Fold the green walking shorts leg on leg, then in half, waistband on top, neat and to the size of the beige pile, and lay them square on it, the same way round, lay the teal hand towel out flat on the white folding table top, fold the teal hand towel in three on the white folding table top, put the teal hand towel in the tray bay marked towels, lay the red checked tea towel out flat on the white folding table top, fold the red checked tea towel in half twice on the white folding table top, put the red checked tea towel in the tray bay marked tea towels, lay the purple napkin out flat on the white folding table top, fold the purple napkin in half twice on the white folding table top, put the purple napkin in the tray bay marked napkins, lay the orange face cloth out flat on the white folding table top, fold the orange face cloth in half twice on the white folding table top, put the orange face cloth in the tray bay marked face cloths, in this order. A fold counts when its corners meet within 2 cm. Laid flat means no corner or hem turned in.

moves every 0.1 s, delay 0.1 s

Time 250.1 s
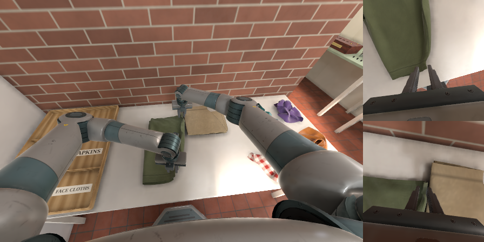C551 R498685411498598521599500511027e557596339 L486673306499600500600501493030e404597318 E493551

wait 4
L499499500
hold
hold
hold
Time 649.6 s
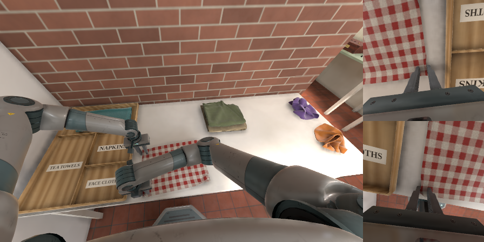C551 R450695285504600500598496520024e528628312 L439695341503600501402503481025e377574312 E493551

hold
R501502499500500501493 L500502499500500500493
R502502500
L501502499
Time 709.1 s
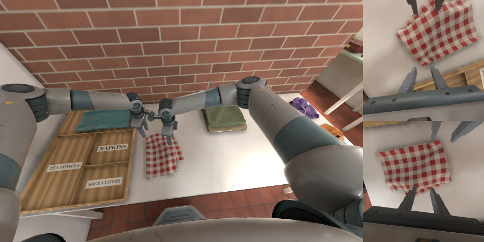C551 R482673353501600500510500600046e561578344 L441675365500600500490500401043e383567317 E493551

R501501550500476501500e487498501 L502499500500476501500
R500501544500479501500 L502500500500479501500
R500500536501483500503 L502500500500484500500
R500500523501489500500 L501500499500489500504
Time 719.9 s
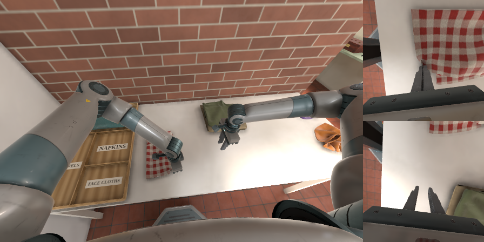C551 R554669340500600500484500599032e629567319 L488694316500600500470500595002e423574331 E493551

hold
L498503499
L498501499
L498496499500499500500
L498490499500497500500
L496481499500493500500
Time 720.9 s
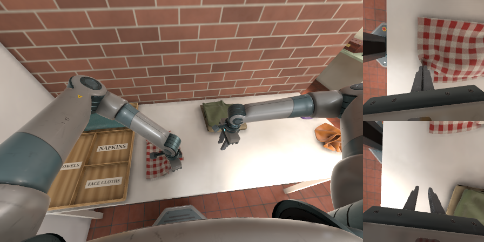C551 R554669340500600500484500599032e629567318 L486686315500600500458500591002e419569331 E493551

L496489500
hold
hold
hold
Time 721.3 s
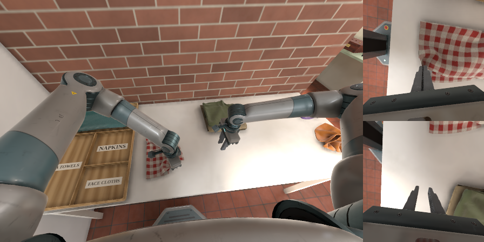C551 R554669340500600500484500599032e629567318 L485683315500600500456500590002e418567331 E493551

hold
R496500497 L497494498500495500500
R492500495 L494489498500490500500
R486500493 L490481498500484500500
R482500492 L487475497500480500500
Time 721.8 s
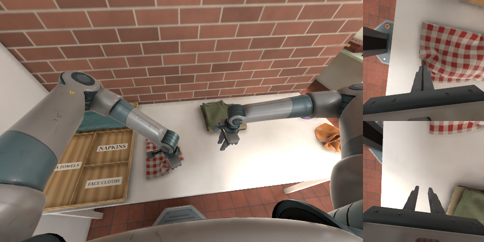C551 R553670339500600500484500599032e628567318 L484681315500600500450500587002e417566331 E493551

R480500490 L486473498500478500500
R479499489 L486473498500477500500
R479499489500501500500 L486475499500476500500
R479498489 L485477500500476500500
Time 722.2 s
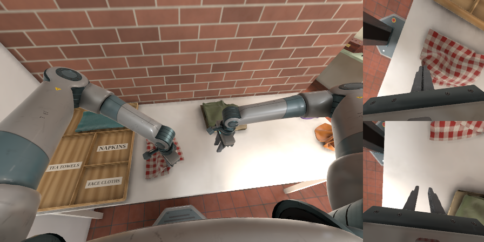C551 R547670336500600500485500599032e624569322 L480672315500600500429500571002e409562329 E493551

R480499489 L485479500500475500500
R480499490e482502512 L484482500500475500500
R480499490e482502512 L484484498500475500500
R480499491 L482486497500476500500
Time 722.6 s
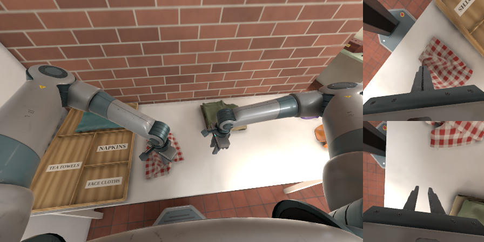C551 R541670333500600500485500599032e620571325 L476667315500600500415500552002e403560328 E493551

R481500491 L481487497500476500500
R482500492 L481487497500476500500
R482499492 L482487498500476500500
R482499493 L482489497500476501500
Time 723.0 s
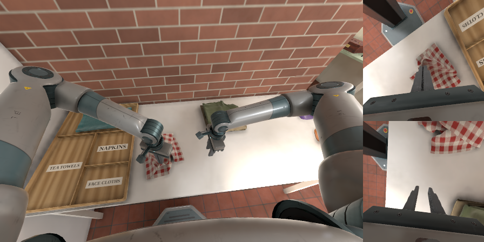C551 R536671331500600500485500599032e615572328 L471664315501600500404501528002e396559325 E493551

R481499493 L482489498500475501500
R481498494 L482489498500475500500
R482498494 L481490498500475500500
R483498494 L482491498500476500500
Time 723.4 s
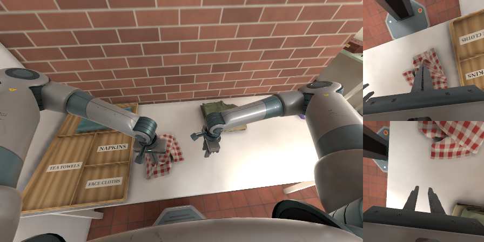C551 R529670329500600500485500599032e609574331 L464660314500600500400500499002e387558321 E493551

R482499493 L482493498500476500500
R482499493 L483493498500476500500
R482499493 L482494497500476500500
R482499493 L480495496500476501500
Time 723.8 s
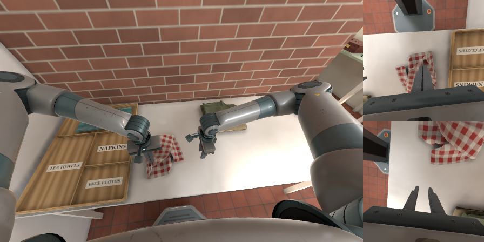C551 R524670327500600500485500599032e604576334 L459658314500600500404500473002e380559317 E493551

R482499493 L479497496500476501500
R482499493 L479498497500475500500
R482499493 L479498497500475500500
R482500493 L480499497500475500500
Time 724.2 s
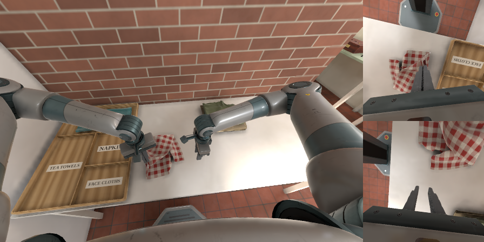C551 R519670325500600500485500599032e599577336 L453657313500600500414500448002e373560312 E493551

R482500493 L479499497500476500500
R483501493 L479499497500476500500
R483500492e480502507 L480499496500476500500e481501483
R483500492 L480500495500476501500
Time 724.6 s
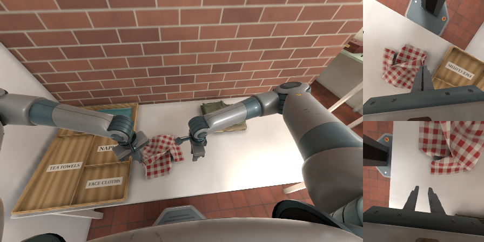C551 R514670324500600500485500599032e595579337 L447657313500600500428500430002e368561308 E493551

R483499493 L480500495500476501500
R483499493 L480500496500476501500
R483499493 L479500497500475500500
R482499493 L479500498500475500500
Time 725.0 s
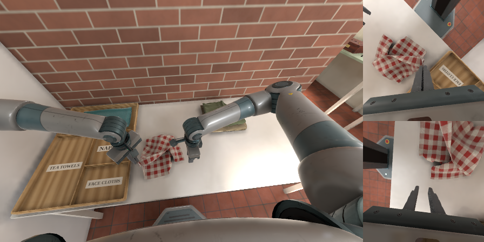C551 R508670322500600500485500599032e589579339 L441657312500600500449500414002e363561302 E493551

R481500493 L478501498500475500500
R481500493 L479502497501476500500
R482501494 L479503496501476500500
R483502494 L479503496500476500500
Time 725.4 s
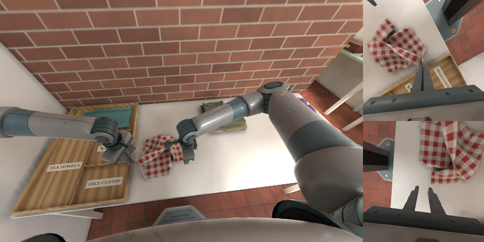C551 R503670320500600500485500599032e582581341 L434658311500600500473500404002e356562296 E493551

R484501494 L478504496500475500500
R485500494 L478504496500476501500
R486500494 L481505496500479501500e488501483
R488501494 L485504496500484501500
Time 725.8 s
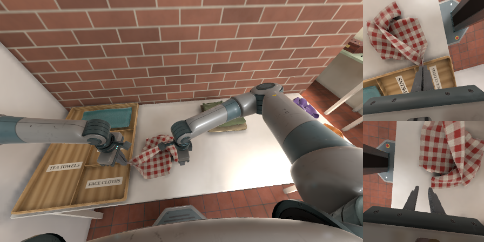C551 R497671318500600500485500599032e576583342 L426659310500600500502500400002e350564287 E493551

R492501496 L491503497500489500500
hold
hold
hold
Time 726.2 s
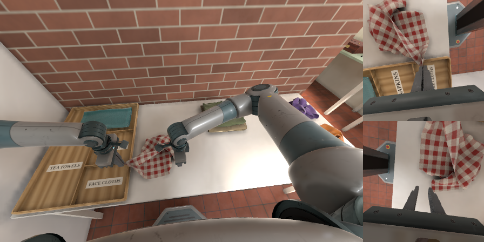C551 R495672318500600500485500599032e573584342 L424661310500600500511500401002e348565284 E493551

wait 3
R503500499 L502498499
hold
hold
L502499499
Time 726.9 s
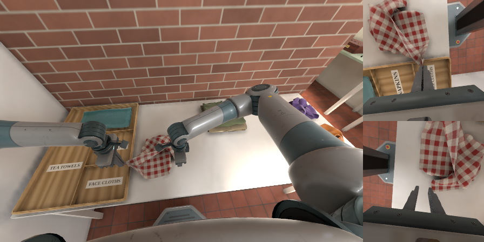C551 R495672318500600500485500599032e574584342 L424661309500600500512500401002e348564284 E493551

hold
hold
hold
R511498501 L507489501
R522498502 L514478503
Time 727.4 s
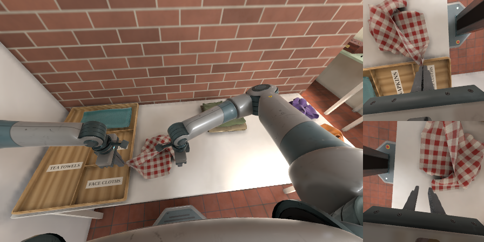C551 R495672317500600500485500599032e574584342 L424661309500600500512500401002e349565284 E493551

R535497504 L523464505
R545497504 L530455506
R550496504 L533450506
R552496503 L535449506e524471532
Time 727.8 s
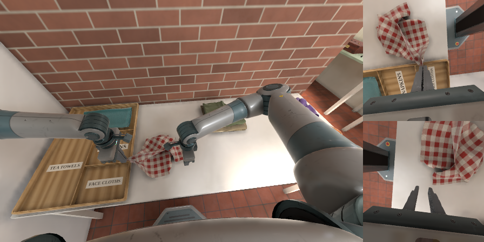C551 R507671319500600500485500599032e587582339 L432648312500600500512500401002e353559291 E493551

R551496504e550485486 L536450504e526469532
R551496505 L539451503
R550497505 L542453501
R549498504 L544455501
